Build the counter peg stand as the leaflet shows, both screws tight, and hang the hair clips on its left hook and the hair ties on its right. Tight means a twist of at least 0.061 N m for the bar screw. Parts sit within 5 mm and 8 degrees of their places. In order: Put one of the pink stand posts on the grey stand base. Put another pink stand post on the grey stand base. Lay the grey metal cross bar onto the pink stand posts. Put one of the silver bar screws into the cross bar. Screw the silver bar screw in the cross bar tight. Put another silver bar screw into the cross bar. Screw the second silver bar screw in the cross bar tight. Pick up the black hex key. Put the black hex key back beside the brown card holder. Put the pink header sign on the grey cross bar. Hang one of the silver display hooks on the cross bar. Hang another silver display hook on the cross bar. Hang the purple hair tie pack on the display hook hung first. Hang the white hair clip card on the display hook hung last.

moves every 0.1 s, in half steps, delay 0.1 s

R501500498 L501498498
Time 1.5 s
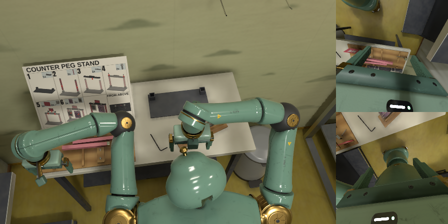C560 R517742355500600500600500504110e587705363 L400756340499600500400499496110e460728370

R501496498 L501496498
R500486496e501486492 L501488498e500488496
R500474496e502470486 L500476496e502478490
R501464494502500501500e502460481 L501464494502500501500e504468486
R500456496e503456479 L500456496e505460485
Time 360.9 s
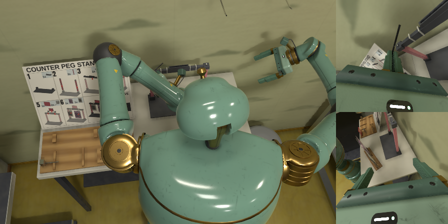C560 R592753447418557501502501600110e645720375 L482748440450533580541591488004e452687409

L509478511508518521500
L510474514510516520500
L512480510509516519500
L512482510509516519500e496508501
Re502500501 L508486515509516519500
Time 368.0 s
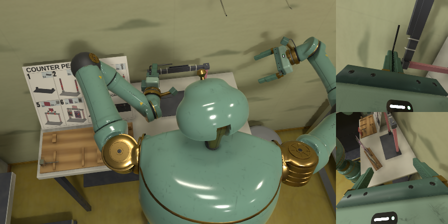C560 R592754447418557501502501600110e646720375 L487746448507504600500600496004e434693404

Le488500492
Re498494499 L499500497500504500500
L499500496500504500500
L501500498499504502500e489502494
L500500500497504501500
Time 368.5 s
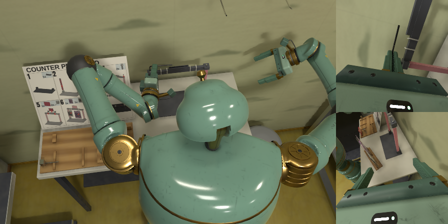C560 R592754447418557501502501600110e646721375 L487746448511504599499600496004e431694403

L499500496498506499500e484502491
L497500495500508500500e476508488
Re502506501 L499500497500506500500
L498500499e493500496
hold
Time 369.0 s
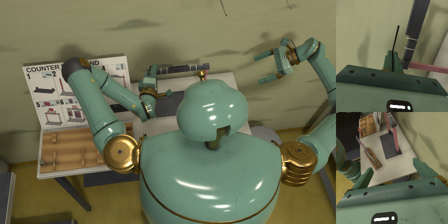C560 R592754447418557501502501600110e646722375 L487746448515504599499600496004e427694401

hold
hold
hold
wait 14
L499500497500500500514
L499500497500500500505e493506496
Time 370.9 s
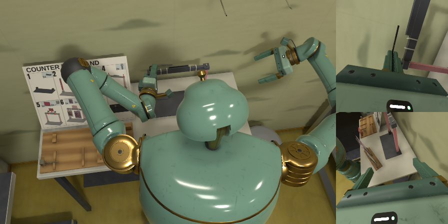C560 R592754447418557501502501600110e646721375 L487746448516504599499600496004e426695400

hold
hold
L500498500
hold
hold
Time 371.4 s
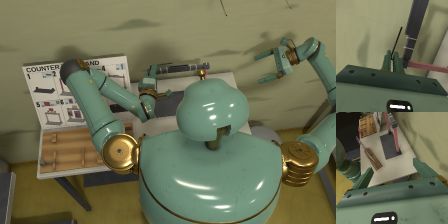C560 R592754447418557501502501600110e646720375 L487747448516504599499600496007e425695400

hold
L504500501500498500500e496510499
Re502504501 L509500505
L513500506500496500500
L518500508500494500500e508528509
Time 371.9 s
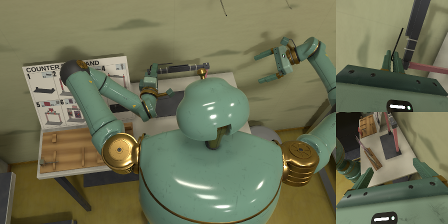C560 R592754447418557501502501600110e646720375 L487746448514504599499600496007e425697400

L523498507500488500500e510542507
L524500503500484500500e517558512
L525498500500482500500
L527502500500482500500
L527498502500484500500
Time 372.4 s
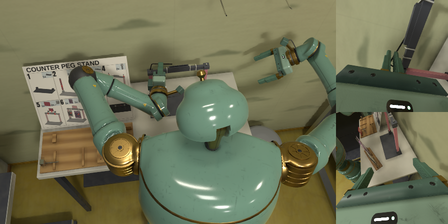C560 R592754447418557501502501600110e646721375 L493747450503505600500600495007e429709403

L523500499500486500500
L518498497502490501500
L513500498
hold
L501498498500500500500
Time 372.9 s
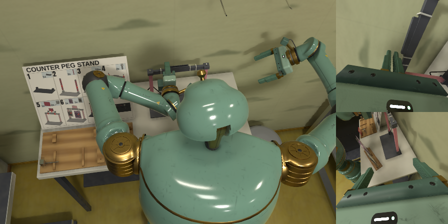C560 R592754447418557501502501600110e646721375 L499747450492504600500600496007e437718405

hold
hold
L500500500
hold
hold
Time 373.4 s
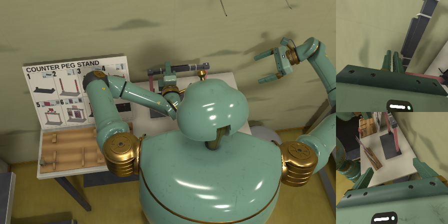C560 R592754447418557501502501600110e646721375 L499747450492504600500600496007e437718405

hold
hold
L498500493499498496500
L498500487499498491500
L496500478497498484500
